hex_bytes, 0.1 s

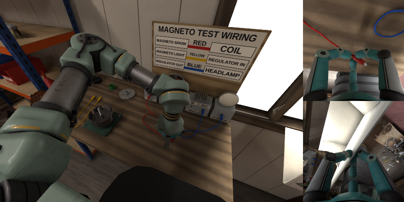R 622 184 51, 0 100 0, -40 0 -92, 0, tips 0 -11 146, 4 2 146, -5 2 145. L 67 467 284, 0 100 0, 96 0 27, 12, tips 0 14 132, 13 -7 131, -11 -8 132. Base. Head 23 42. Camera 507, 0 67 74, 100 0 0

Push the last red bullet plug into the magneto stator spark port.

800800800800800800C318008008008008008008008008008958177917EB7EB679FFF800800800800800800800800800800800800800800
